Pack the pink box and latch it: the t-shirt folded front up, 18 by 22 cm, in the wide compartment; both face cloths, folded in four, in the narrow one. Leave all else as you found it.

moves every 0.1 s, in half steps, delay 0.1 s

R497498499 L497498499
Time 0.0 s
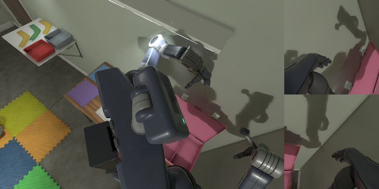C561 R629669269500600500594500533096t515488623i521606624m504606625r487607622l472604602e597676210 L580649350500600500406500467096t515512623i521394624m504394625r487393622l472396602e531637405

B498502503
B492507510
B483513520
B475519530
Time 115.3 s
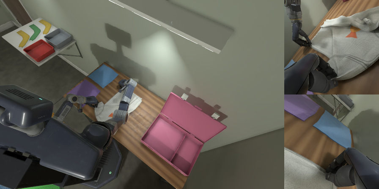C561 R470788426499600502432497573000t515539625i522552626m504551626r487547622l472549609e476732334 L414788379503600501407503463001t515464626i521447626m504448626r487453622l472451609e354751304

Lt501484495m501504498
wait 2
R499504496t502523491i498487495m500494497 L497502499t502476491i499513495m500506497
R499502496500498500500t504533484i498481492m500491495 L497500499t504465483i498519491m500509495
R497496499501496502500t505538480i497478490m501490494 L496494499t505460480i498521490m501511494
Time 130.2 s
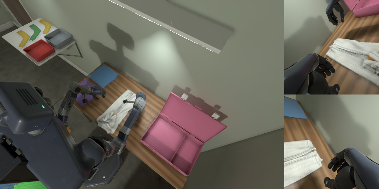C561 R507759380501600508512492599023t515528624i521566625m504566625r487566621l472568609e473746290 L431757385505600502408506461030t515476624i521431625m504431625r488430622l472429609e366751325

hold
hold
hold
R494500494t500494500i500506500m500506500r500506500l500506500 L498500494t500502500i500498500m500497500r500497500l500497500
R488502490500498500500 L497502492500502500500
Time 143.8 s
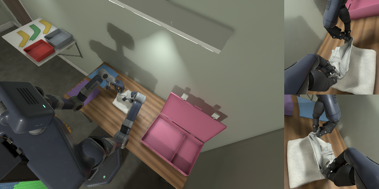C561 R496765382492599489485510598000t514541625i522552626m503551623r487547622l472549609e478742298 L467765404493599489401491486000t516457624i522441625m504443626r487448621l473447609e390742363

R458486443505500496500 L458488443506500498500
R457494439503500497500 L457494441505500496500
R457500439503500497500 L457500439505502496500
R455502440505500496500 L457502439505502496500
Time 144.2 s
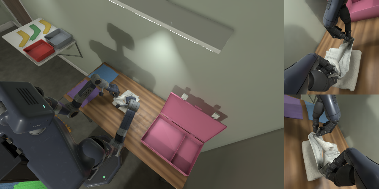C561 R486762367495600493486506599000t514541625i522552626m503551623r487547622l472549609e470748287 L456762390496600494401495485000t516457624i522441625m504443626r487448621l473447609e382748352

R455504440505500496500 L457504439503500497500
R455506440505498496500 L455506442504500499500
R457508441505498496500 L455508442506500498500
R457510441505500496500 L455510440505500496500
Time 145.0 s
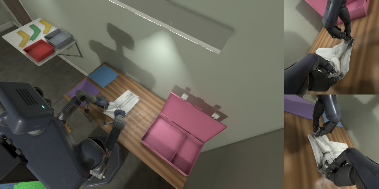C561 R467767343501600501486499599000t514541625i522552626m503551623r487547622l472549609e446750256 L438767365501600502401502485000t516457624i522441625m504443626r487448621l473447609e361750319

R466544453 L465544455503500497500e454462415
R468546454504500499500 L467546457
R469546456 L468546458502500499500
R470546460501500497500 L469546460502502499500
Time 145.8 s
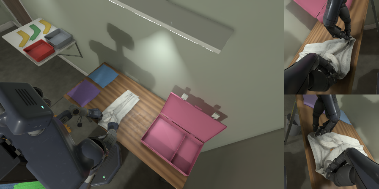C561 R455785326503600504486497599000t514541625i522552626m503551623r487547622l472549609e428735230 L425785349504600504401504486000t516457624i522441625m504443626r487449621l473447609e343735292

R497506497 L497506497
hold
R500500500
Re492498503
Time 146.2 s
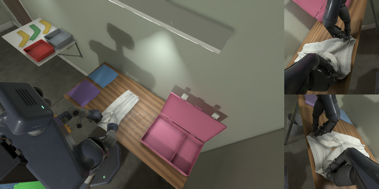C561 R455786325503600504486497599000t514541625i522552626m503551623r487547622l472549609e427734228 L425786348504600505401504486000t516457624i522441625m504443626r487449621l473447609e342733291

hold
hold
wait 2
R501500502 L502500499
hold
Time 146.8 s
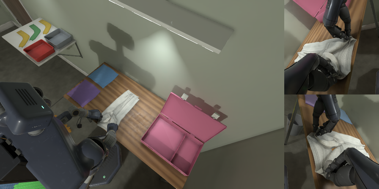C561 R455786325503600504486497599000t514541625i522552626m503551623r487547622l472549609e426734229 L425786348504600505401504486000t516457624i522441625m504443626r487449621l473447609e342733291

L501500502
hold
R500500500
hold
Rt505531484i498481491m501497498r500502500l500502501 Lt503471484i498515493m501509495r500498500l499498500
Rt502511494i499499499m501507501r500508500l498510501 Lt501491495i498503498m501498498r500490501l498490501
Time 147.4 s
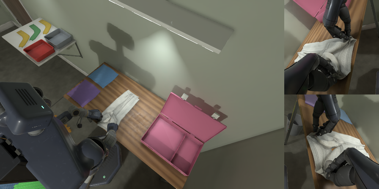C561 R455786325503600504486497599000t514541625i522552626m503551623r487547622l472549609e427734229 L425786348504600504401504486000t516457624i522441625m504443626r487449621l473447609e342733291

Rt501487499i500515500m501517501r499525502l499521501 Lt500515500i499490500m500487499r500482501l499484501
Rt501477500i501520500r499524500l500523500 Lt499524500i499486500m500487499r500480500l501484500
Rt501473501i500520499m500517501r501518500l501516499 Lt500528501i500484500m500484500l501489499
Rt500484501i500512499r501508499l501508499 Lt499516500i500492500m500492500r500493499l501491499
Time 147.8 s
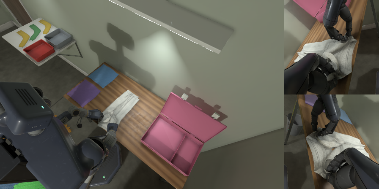C561 R455786325503600504486497599016t515533623i521563626m504565624r486567623l471567611e427734229 L425786348504600505401504486018t516466624i521433625m504433625r487433622l471432610e342733291

Rt500495500i500504499l501504499 Lt500505500r500497500
Rt500501500
Li500501500
hold
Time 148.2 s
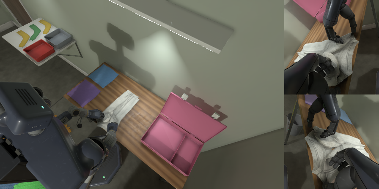C561 R455786325503600504486497599041t515519624i521575625m504575625r487575622l472576609e427734229 L425786348504600505401504486041t515481624i521425625m504425625r487425622l472423609e342733291

hold
Rm500499500
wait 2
R500494500 L498494501
R501486497 L496488501
R503474497 L494476502
R505464496 L495462504500498500500
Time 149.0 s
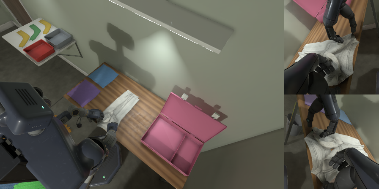C561 R455784325503600504486497599040t515519624i521575625m504574625r487575622l472577609e427734229 L424784348504600505401504486041t515481624i521426625m504425625r487425622l472423609e342733291

R514450497501506502500 L500450506498492501500
R522442501501514502500 L508442510498488501500
R531444508498516501500 L515442518498484501500
R537450514498516501500 L520448527498484501500
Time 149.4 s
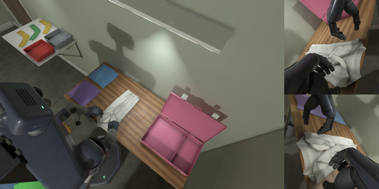C561 R458773325503600504492496600040t515519624i521575625m504574625r487575622l472577609e426734230 L425773350503600504402504479041t515481624i521426625m504425625r487425622l472423609e344734291

R537460519499514503500 L523460528498486501500
R530472517499510503500 L522472524498490501500
R521482511500506500500 L514484516500494500500
R513488506500504500500 L507490508500496500500
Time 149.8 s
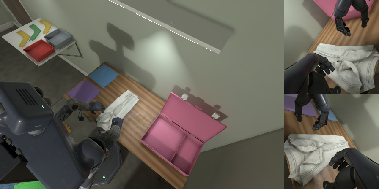C561 R466765329502600503502497600040t515519624i521575625m504574625r487575622l472577609e430741239 L430765356503600503405503470041t515481624i521426625m504425625r487425622l472423609e350741298

R505494502 L503494503
hold
hold
hold
L504504499500498500500t500497500i500501500r500502500l500502500
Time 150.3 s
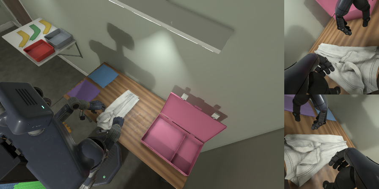C561 R467764329502600503503497600040t515519624i521575625m504574625r487575622l472577609e431742241 L431764357502600503405503469041t515481624i521426625m504425625r487425622l472423609e352743301

L508506497t501488498i500506499m500503499
L516510496499496498500t500496500i500502500m500501500r500502500
L523518498499492498500t501487497i500507499m500504499
L527526499500488500500t500501501i500499501m500499501
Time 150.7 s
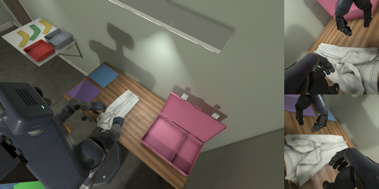C561 R467764329502600503503497600040t515519624i521575625m504574625r487575622l472577609e431742241 L433766356503600503406503467031t516474623i521429625m504427624r487427622l472425609e352743301

L532532499500486500500t500492499i500504500m500502500e510504503
L531540497497486499500t499508502i500497501m500500501
L526544497497486499500
L518546498499490498500
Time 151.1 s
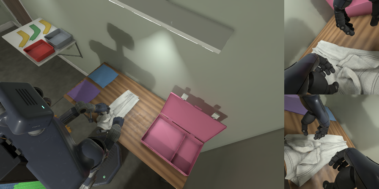C561 R467764329502600503503497600040t515519624i521575625m504574625r487575622l472577609e431742241 L440774356502600501410503456028t515472624i521430625m504428625r487427622l472425609e354744302

L511546500500494500500
L506540500500496500500
L504532501
L502524499
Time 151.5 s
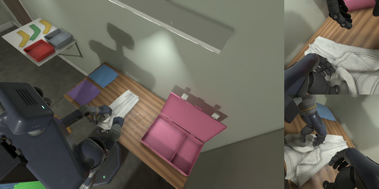C561 R467764329502600503503497600040t515519624i521575625m504574625r487575622l472577609e431742241 L443784356502600501412503452034t515478624i521429626m504428625r487427622l472425609e354744302

L499514498
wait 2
L500500500
hold
Lt500495500i500505500m500504500r500505500l500504500
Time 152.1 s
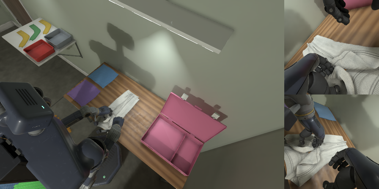C561 R467764329502600503503497600040t515519624i521575625m504574625r487575622l472577609e431742241 L443786356503600501412503452034t515478624i521429626m504428625r487427622l472425609e353743301

Li500506500m500505500l500505500
Lt500495500i500506500m500505500r500505500l500505500
Lt500495500i500506500m500505500r500506500l500505500
Lt500496500i500506500m500505500r500505500l500505500
